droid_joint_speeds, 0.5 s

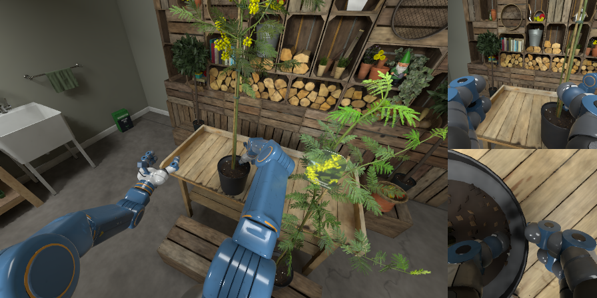R joints 91 63 38 50 136 -36 -104, 220 -818 1029, 22 -31 -92, -71 -70 6, 24, tips 0 -27 116, 20 12 109, -16 29 116. L joints -44 70 -3 86 138 59 -70, 434 -400 1317, 20 -97 11, -98 -19 10, 80, tips 0 52 116, 15 -50 118, -15 -50 118. Torso joints 427. Camera 17 -72 1771, 34 -69 -64, -90 -44 0

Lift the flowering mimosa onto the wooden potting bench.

[0.00, -0.01, 0.00, 0.02, 0.00, 0.01, 0.01, 0.68, 0.000, 0.000, 0.000, -0.001, 0.000, 0.000, 0.001, -0.002, 0.001, 0.00, -0.01, 0.00, 0.01, 0.00, 0.01, 0.00, 0.30, 0.000, 0.000, 0.000, 0.000, 0.000, 0.000, 0.000, 0.000, 0.000, 0.000]
